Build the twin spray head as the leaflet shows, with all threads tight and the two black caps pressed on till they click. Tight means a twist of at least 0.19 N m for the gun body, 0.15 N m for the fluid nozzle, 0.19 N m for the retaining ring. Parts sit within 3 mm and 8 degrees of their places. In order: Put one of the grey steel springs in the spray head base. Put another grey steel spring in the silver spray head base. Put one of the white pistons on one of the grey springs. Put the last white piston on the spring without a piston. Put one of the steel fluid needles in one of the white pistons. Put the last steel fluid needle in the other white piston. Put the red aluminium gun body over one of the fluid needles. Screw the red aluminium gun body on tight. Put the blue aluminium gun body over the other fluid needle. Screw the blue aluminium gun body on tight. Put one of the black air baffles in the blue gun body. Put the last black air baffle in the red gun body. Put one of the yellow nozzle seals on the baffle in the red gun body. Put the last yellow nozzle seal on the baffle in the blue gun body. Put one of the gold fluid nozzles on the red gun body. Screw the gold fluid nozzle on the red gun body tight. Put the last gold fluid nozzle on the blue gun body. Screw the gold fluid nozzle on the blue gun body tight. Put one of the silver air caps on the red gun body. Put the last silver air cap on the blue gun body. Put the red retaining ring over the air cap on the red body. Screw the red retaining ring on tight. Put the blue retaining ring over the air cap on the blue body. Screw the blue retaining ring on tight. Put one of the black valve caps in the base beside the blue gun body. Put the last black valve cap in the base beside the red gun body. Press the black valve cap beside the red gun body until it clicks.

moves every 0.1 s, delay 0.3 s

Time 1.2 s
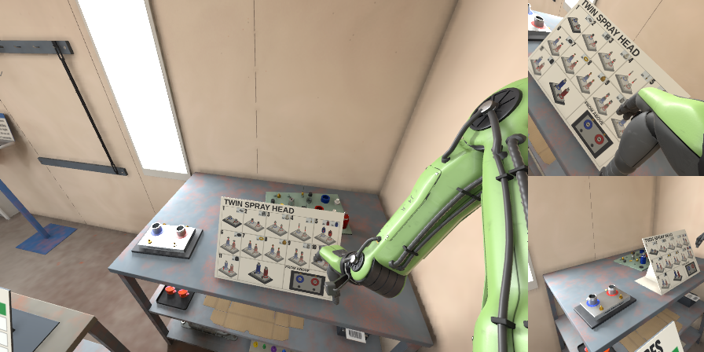C534 R544638328500600499482501598096t515488623i521606624m504606625r487607622e580524308 E490534

hold
R500498500
R500493500e500493500
R500486500e499485501
R500479500e500479500
R499473500e505476497
R500470499e507474495
R500472499e505475496
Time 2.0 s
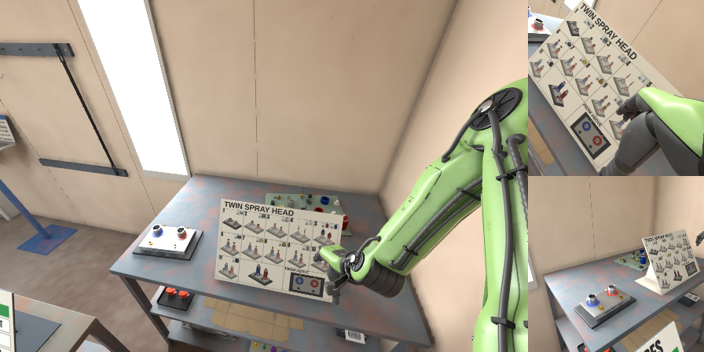C534 R544638328500600499482501598096t515488623i521606624m504606625r487607622e580525308 E490534

R501474500e502477498
R500476501e500477500
R500476501e500477500
R500477500e499477500
R500476500e500477500
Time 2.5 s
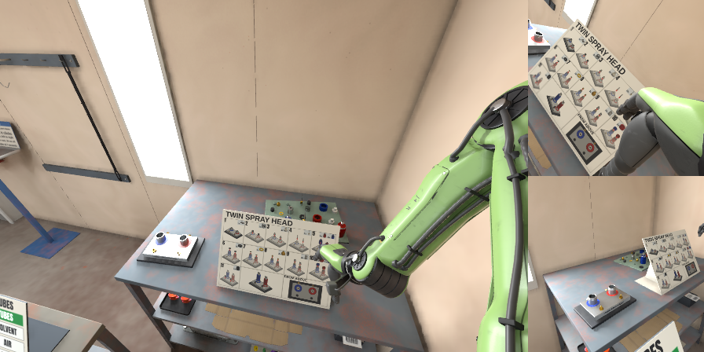C534 R544637328499600500481499598096t515488623i521606624m504606625r487607622e582524307 E490534

R500475500e501477499
R500476500e500477500
R500479500e496478503
R500486500e494483505
Re496492503
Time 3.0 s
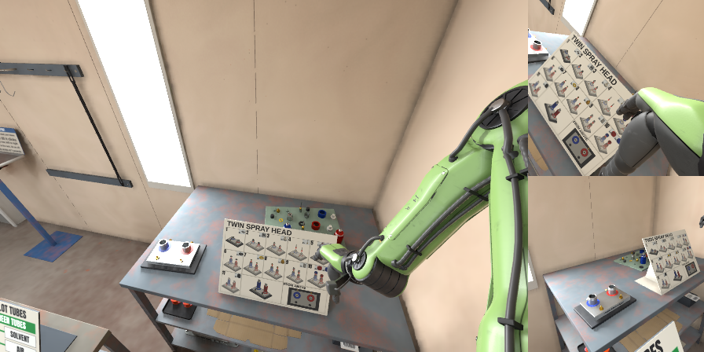C534 R544637328499600500481500598096t515488623i521606624m504606625r487607622e582524307 E490534

R499499500
hold
hold
hold
E505507
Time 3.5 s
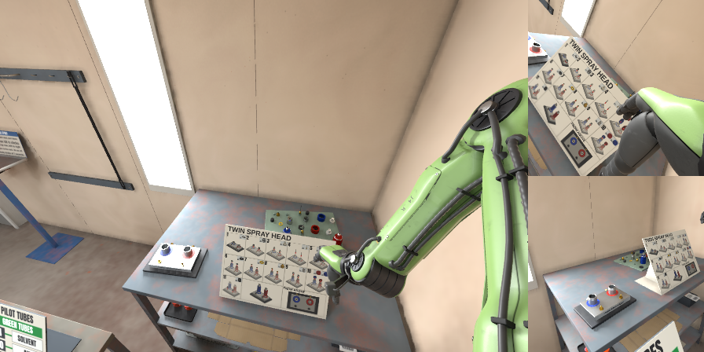C534 R544638328500600499482501598096t515488623i521606624m504606625r487607622e580524308 E490534

E522530
E544561
E564589
E570598
E560583
E538553
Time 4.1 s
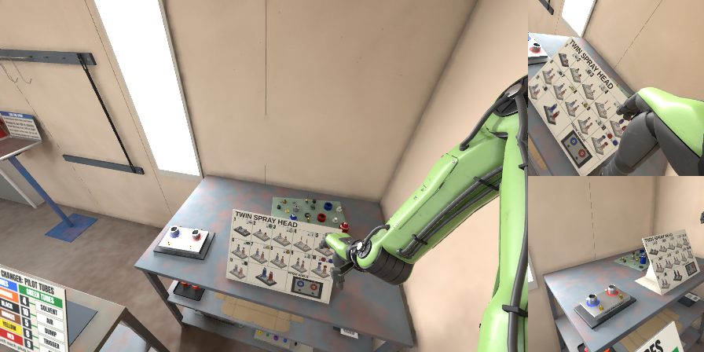C540 R551636325500600499489501599096t515488623i521606624m504606625r487607622e585521303 E494540

hold
hold
hold
hold
hold
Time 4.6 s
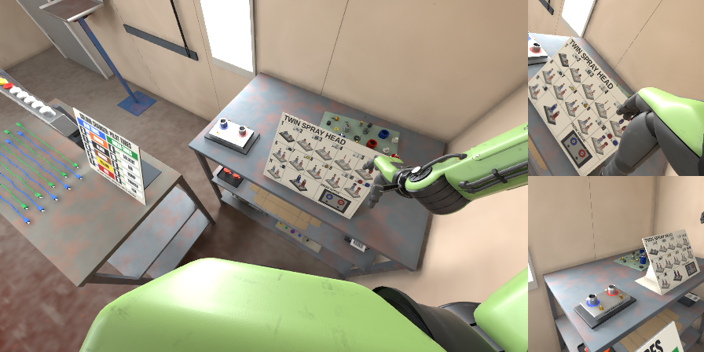C562 R576628313499600499516501599096t515488623i521606624m504606625r487607622e602514282 E510561

hold
E504500
E523503
E553507
E588512
E617516
E633518
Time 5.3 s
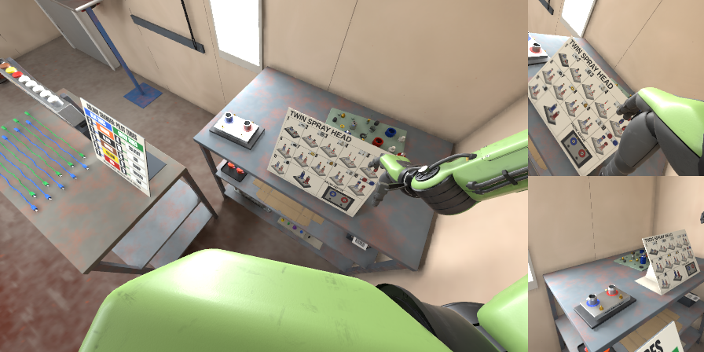C563 R579628309499600500521501598096t515488623i521606624m504606625r487607622e605513277 E512562

E633518
E615515
E583511
hold
hold
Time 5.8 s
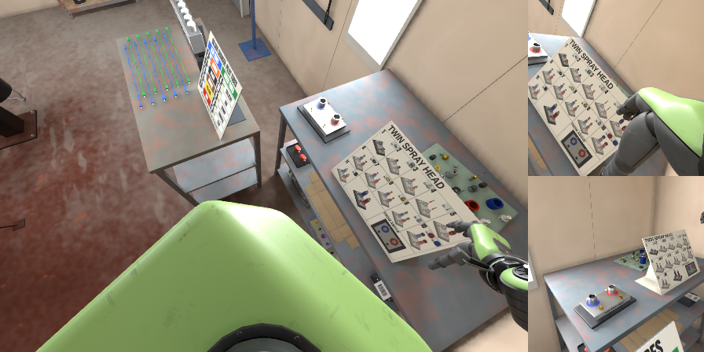C567 R609627253499600500573501568096t515488623i521606624m504606625r487607622e612512212 E547567

hold
hold
hold
hold
hold
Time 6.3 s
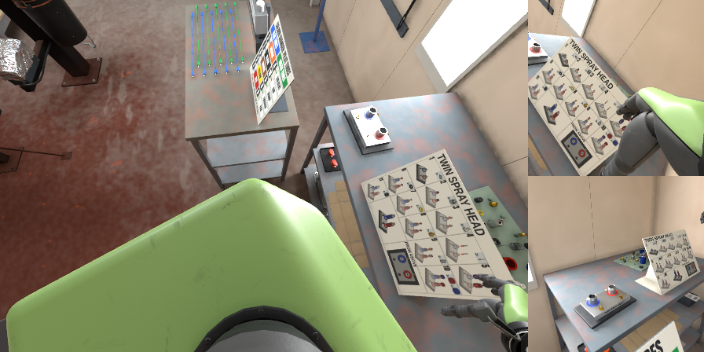C569 R611626229499600500586501551096t515488623i521606624m504606625r487607622e605512189 E560569

B503500500
B514500500
B530500500
B545500500
B553500500
B556500500
B551500500
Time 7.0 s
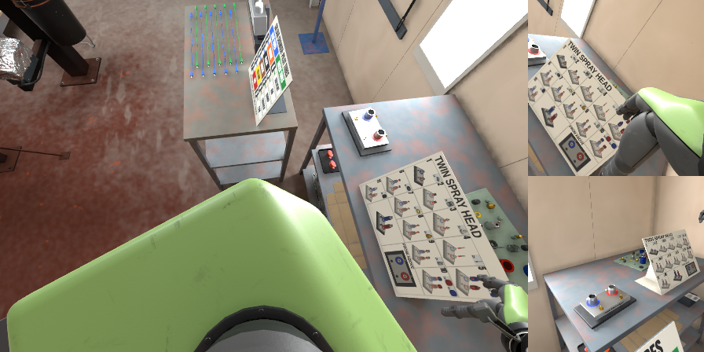C569 R612626230500600500586500550096t515488623i521606624m504606625r487607622e608512191 E560569

B541500500
B525500500
B510500502
B501500510
B499500523
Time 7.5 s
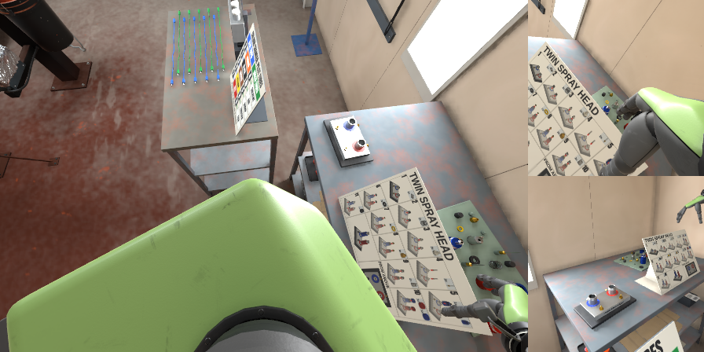C569 R611627229499600500586501551096t515488623i521606624m504606625r487607622e603511188 E560569

B499500538
R502500503 B500500550
B500500560
B500500569
B500500575
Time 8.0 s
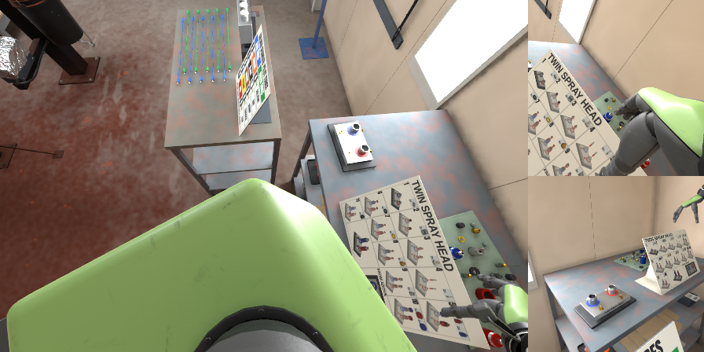C569 R611626230499600500586500550096t515488623i521606624m504606625r487607622e605512190 E560569

R498499500 B500500578
B500500578
R500500501 B500500578
B500500573
B500500566
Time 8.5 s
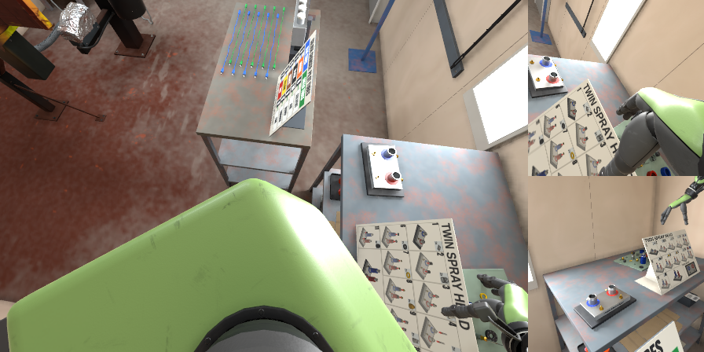C569 R611626230499600500586501551096t515488623i521606624m504606625r487607622e605511190 E560569

B500500557
R499499499 B500500546
B500500533
R500500498 B500500519
hold
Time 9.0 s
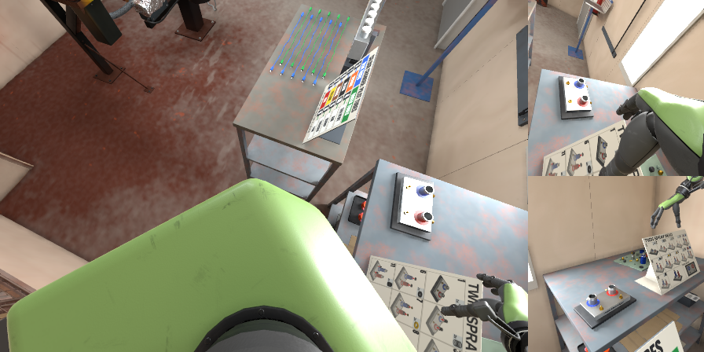C569 R611626230499600500586501550096t515488623i521606624m504606625r487607622e604511190 E560569

R500500498
hold
hold
hold
hold
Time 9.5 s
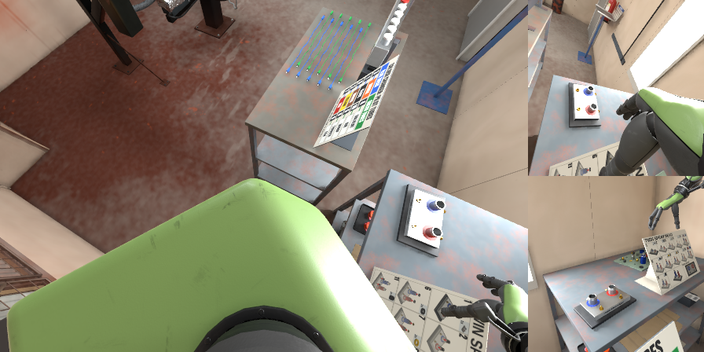C569 R611626229499600500586501551096t515488623i521606624m504606625r487607622e604512189 E560569

E497499
E482498
E458495
E428491
E398486
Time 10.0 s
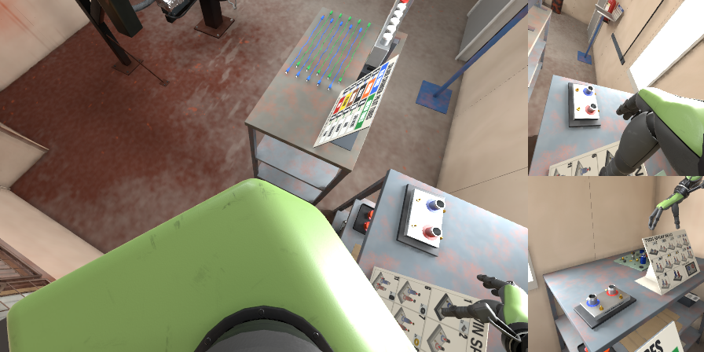C569 R611626229499600500586501551096t515488623i521606624m504606625r487607622e605512189 E560569

E371483
E350480
E335479
E328477
E327477
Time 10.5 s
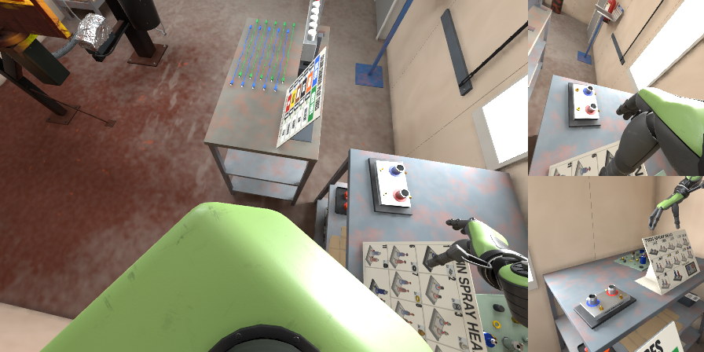C566 R605627269499600500561501579096t515488623i521606624m504606625r487607622e614512229 E538566

E334478
E347480
E367483
E394486
E424490
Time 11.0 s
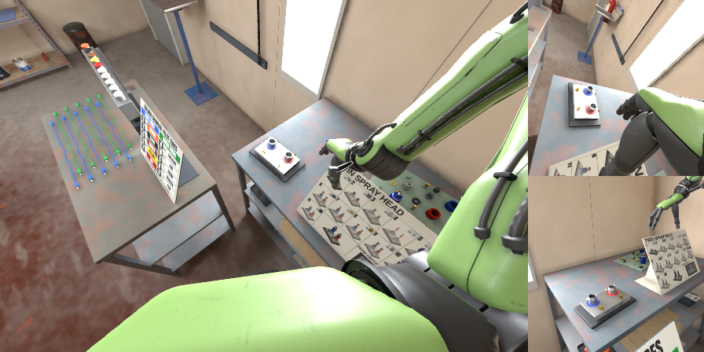C560 R541629334500600499478501598096t515488623i521606624m504606625r487607622e577514315 E488559

hold
hold
hold
hold
hold
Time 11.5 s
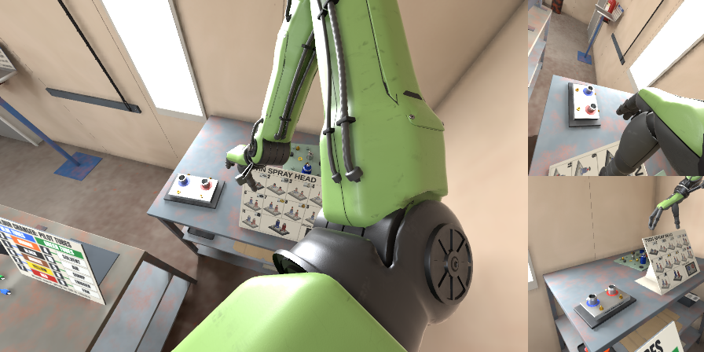C556 R482630338500600499431501572096t515488623i521606624m504606625r487607622e523516341 E457555

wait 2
R499501506t500504501i500496501m500495500r500495500
R499503514t500511501i500488501m500488500r500488500
R499505523t500511501i500487501m500488500r500488500
R500506531500501500500t500513500i500489500m500488500r500488500
R502507539t500512500i500489500m500488500r500488500
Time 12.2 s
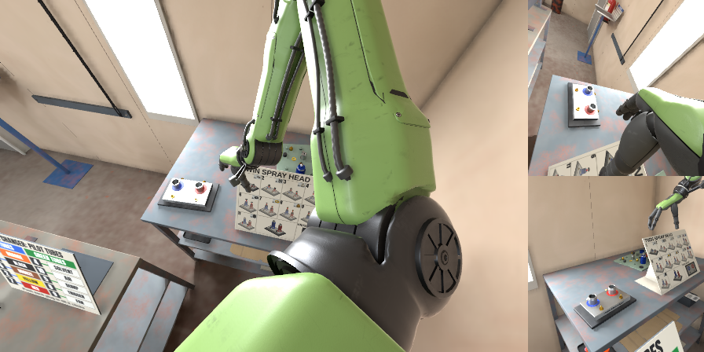C555 R479631339500600499429501570096t515491624i521602625m504603625r488603622e521516341 E455555

R504506544500501500500t500512500i500489500m500488500r500488500
R507505545t500507500i500494500m500493500r500494500
R509504545501501500500t500512500i500495500r500496500
R513503544t500501500m500497500r500497500
R516502543501501500500t500499500i500499500m500499500r500496500
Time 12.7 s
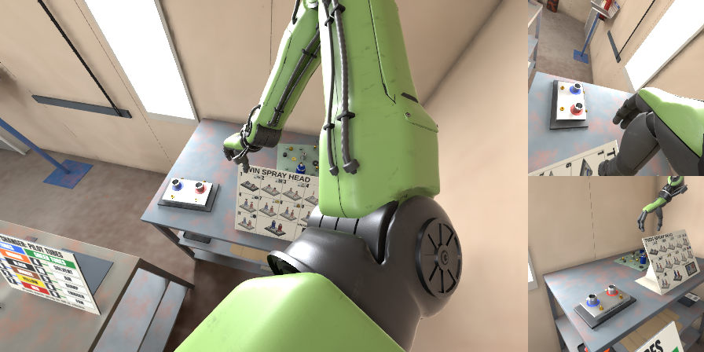C555 R480634357500600499430500571057t515510624i521582626m504583625r488583622e530520343 E455555

R519501541t501516497i500489498m500493499
R522500540500501500500t500502500i500498500m500498500
R524499538500502501500t501513498i500493499m500495499
R527498537t499492501i500504501m500501501
R529497535m500501500
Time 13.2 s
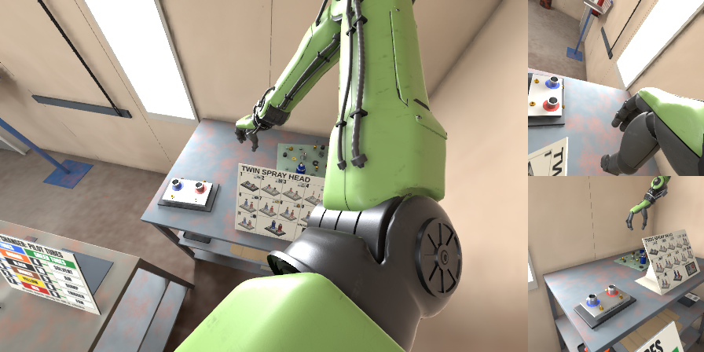C555 R488635380499600500430500572038t515522624i521574625m504577625r488578622e541525344 E455555

R531497533
R533498529501501500500t500497500
R536498527
R538498525
R539498523500501500500
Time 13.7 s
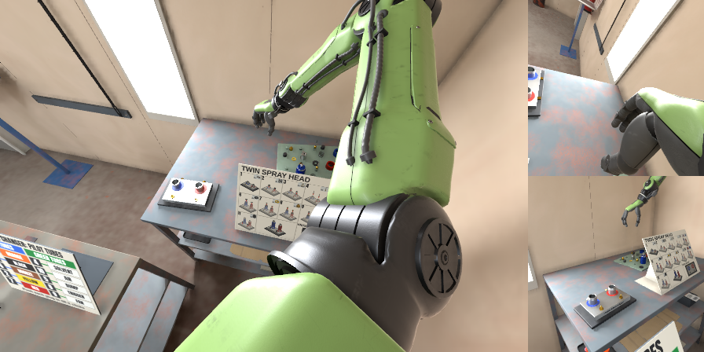C555 R503634398499600499432499573046t515516624i521577626m504577625r488578622e551531344 E455555

R540498521
R541497518
R542497516500501499500
R544497512
R545497509
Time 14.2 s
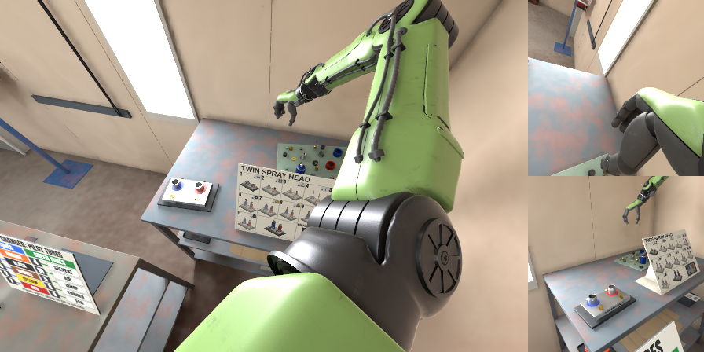C555 R523633410498600500433499574046t515516624i521577626m504578625r488578622e561537342 E455555

R545497507501501500500
R544498505500501500500
R543497503500501500500
R544497500500501499500
R545497498
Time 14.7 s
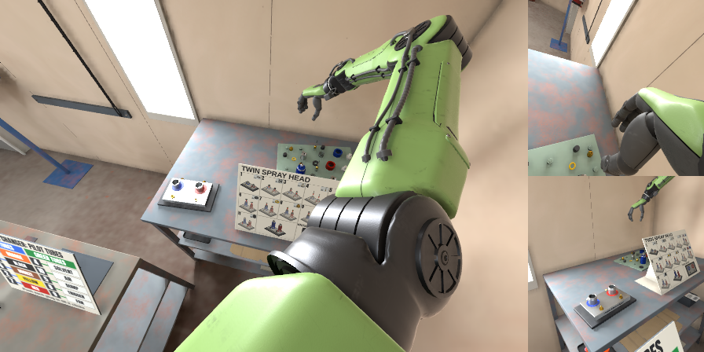C555 R546631416498600500434499575046t515516624i521577626m504578625r488578622e569543339 E455555

R546498494500501499500
R546498492
R546497490
R545496489499501500500
R543497486
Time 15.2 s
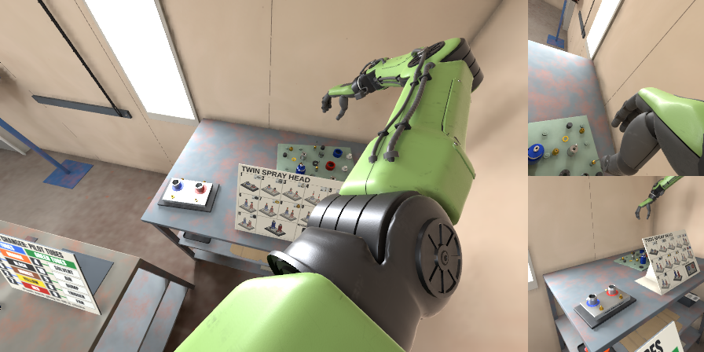C555 R567631415499600500435499576046t515516624i521577626m504578625r488578622e577549335 E455555

R542498483
R541497481500501499500
R540497480
R535498480500501499500
R530499481
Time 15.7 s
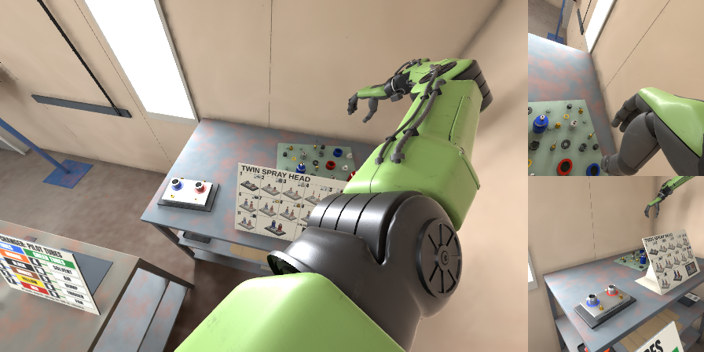C555 R593628408499600500436500577046t515516624i521577626m504578625r488578622e583555330 E455555

R522499485
R514499489
R506499494
R502499498
hold
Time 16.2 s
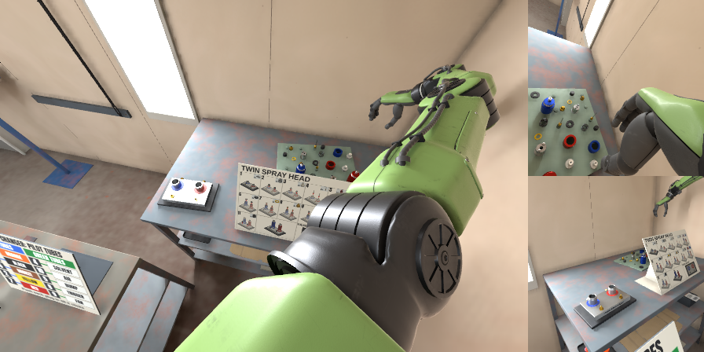C555 R609627399499600500437500577046t515516624i521577626m504578625r488578622e587560326 E455555

hold
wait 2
R499503500
R499509500e500507500
R500516499e500516500
R501523500e500522500
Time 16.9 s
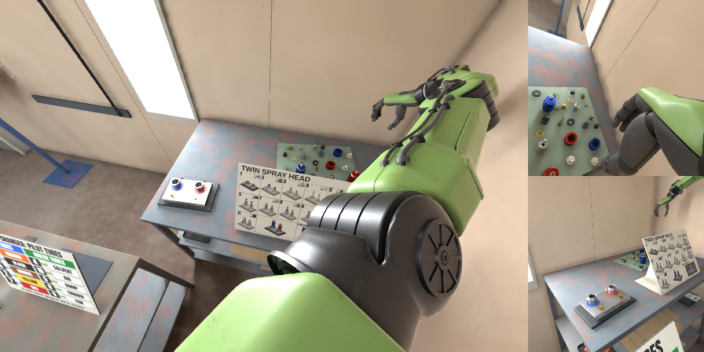C555 R610627398500600500437500577046t515516624i521577626m504578625r488578622e588561325 E455555

R501527501e500524499
R500528500e501524499
R500526500e500523500
R500524500e500523500
R500523500e500523500
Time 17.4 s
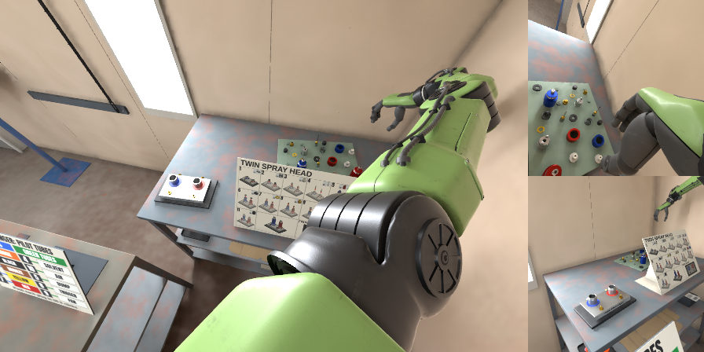C555 R610629398500600500437500577046t515516624i521577626m504578625r488578622e588560325 E455555

R500523500499500500500e500523500
R500524501e500523500
R500523501e500523500
R500523500e500523500
R500523500e500523500
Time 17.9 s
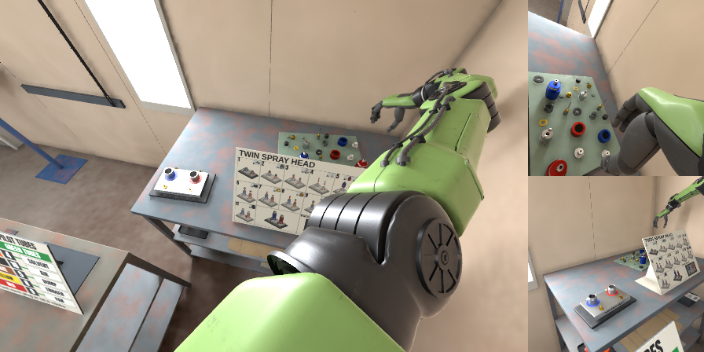C555 R610629398500600499437501578046t515516624i521577626m504578625r488578622e588560325 E455555

R500522500e500523500
R500518500e499522501
R500511500e499515501
hold
hold
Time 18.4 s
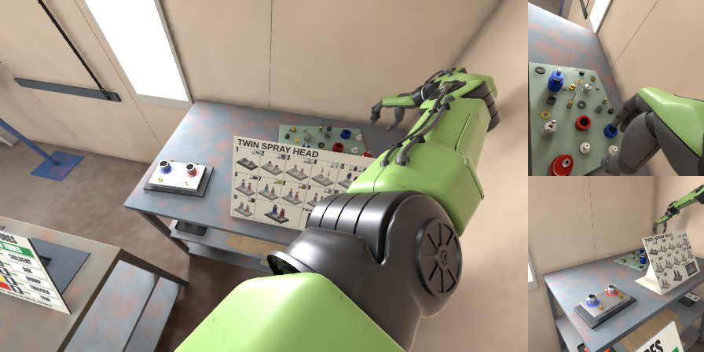C555 R610629398500600499437501578046t515516624i521577626m504578625r488578622e588561325 E455555

hold
Rt500498500i500503500m500501500
Rt500491501i501511501m500506501r500491497
Rt500482501i502517501m501516502r501476485
R500500500t500477499i502522499m502523501r502463461
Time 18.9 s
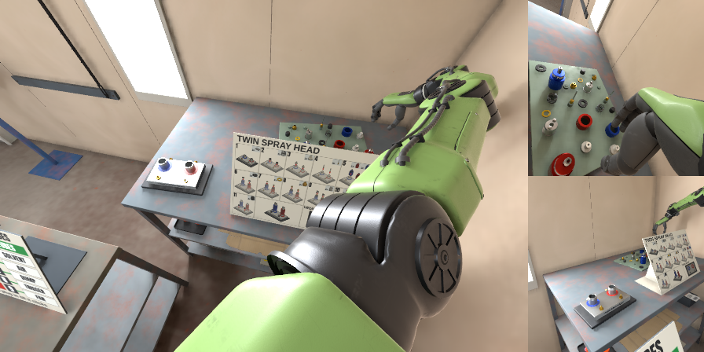C555 R610628398500600499437501577046t515516624i521577626m504578625r488578622e588560325 E455555

Rt501481498m502521499r502475455
Ri501510498r502489466
Rt500496499r501498485
Rr500499493
Rm500501500r500500496
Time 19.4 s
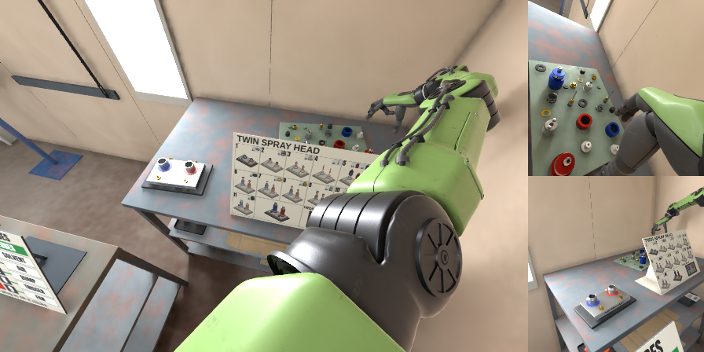C555 R610628398500600499437501578096t515490624i523603625m506603626r490541578e588561325 E455555

R500497500
R500489500e500491500
R499481500e500482500
R499474499e500476500
R499473499e500476500
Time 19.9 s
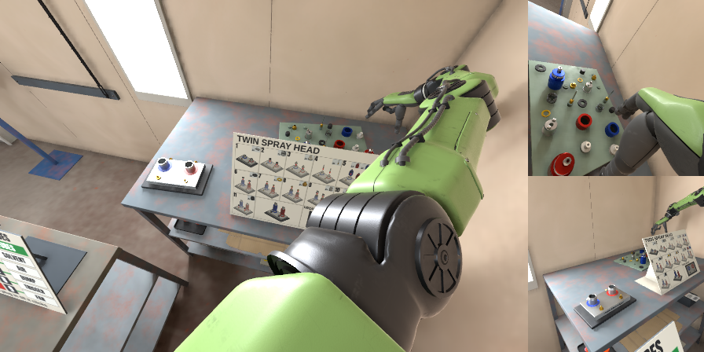C555 R610627398500600499437501578096t515488623i524604625m506606625r490540566e588561325 E455555

R499474499e500476500
R499477500e500477500
R500481500e501478499
R500489499e501486499
hold
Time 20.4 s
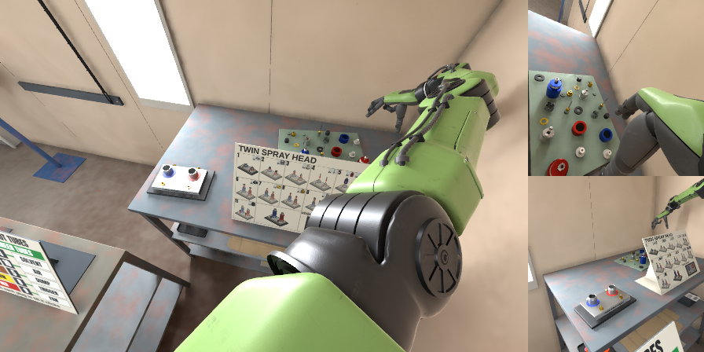C555 R610626398500600499437501577096t515488623i524604625m506606625r490540566e587561326 E455555

hold
hold
hold
R495504503500501500500t500501501i500499501m500498500
R491508505500503500500t500510502i500490501m500490500
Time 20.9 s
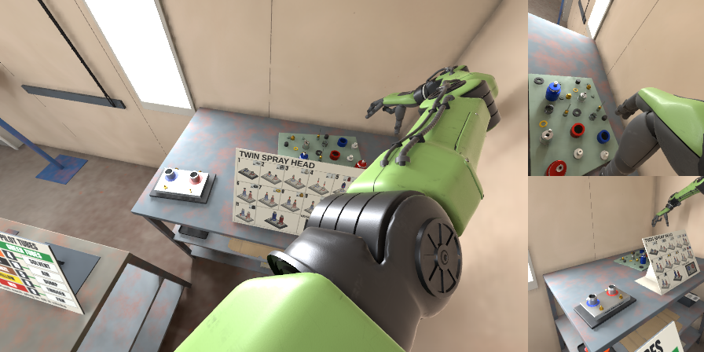C555 R610628398500600499437501577096t515488623i524604625m506606625r490540566e588560325 E455555

R486515508500504500500t500513502i500488501m500488500
R481521510500506500500t500513501i500489500m500489500
R475525511499507499500i500491499m500488500
R470527510499508499500i500491499m500488500
R467527508500508499500t500503499i500489500m500488500
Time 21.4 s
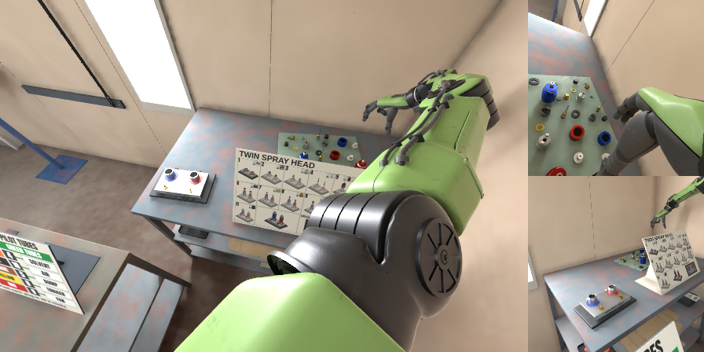C555 R606632401500600499440501580082t515498625i523593626m506596625r490540566e587560326 E455555

R466527505500509500500t500509499i500488500m500488500
R465526502500509500500t500510500i500495500m500495500
R464525499501509500500t500510500i500495500m500495500
R464524495501509500500t500501500i500499500m500499500
R464522491501509500500t501510499i500493499m500493498r500500498
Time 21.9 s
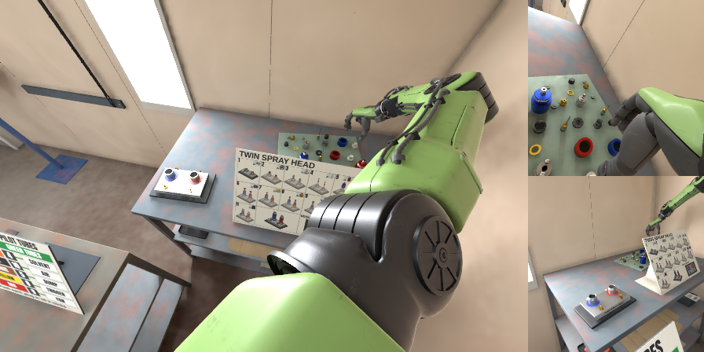C555 R590646405501600497453503588052t515509625i523576625m506577626r490540566e586558327 E455555

R464520488501509500500t500502500i500498500m500498500r500500499
R464517486501508500500t500505500
R468515485501508500500t500512498i500495499m500495499
R473512484501507500500t502527493i499488497m500488496r500500498
R480508487501505500500t500499500i500502500m500501500r500500501
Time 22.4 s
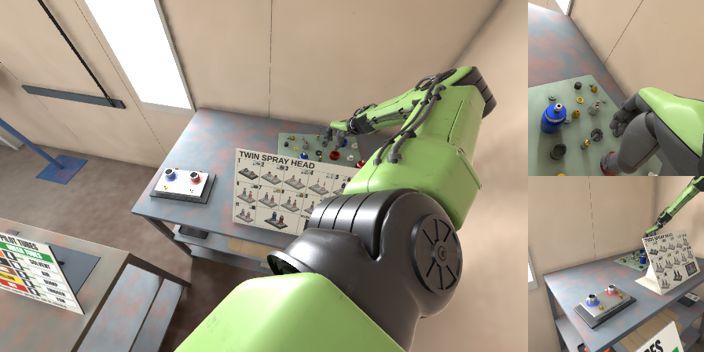C555 R571659401500600498468502595038t515519624i523571625m506572625r490540565e584557329 E455555

R486504490501503501500
R492501495500502501500
R497500498
hold
R500500500
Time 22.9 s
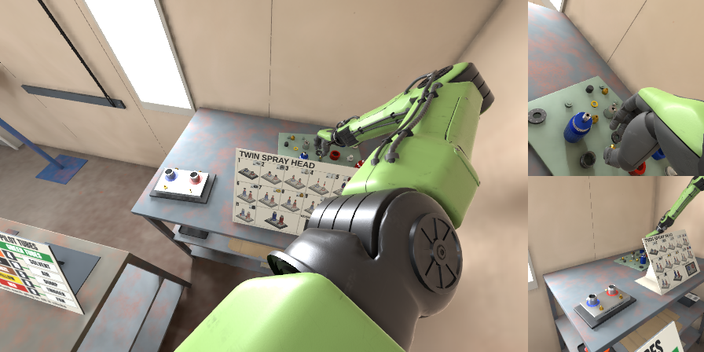C555 R560663394500600500477500597032t516524624i523571625m506571625r490540566e583556330 E455555

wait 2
R501501499
R501502497
R500502497
R500501497
hold
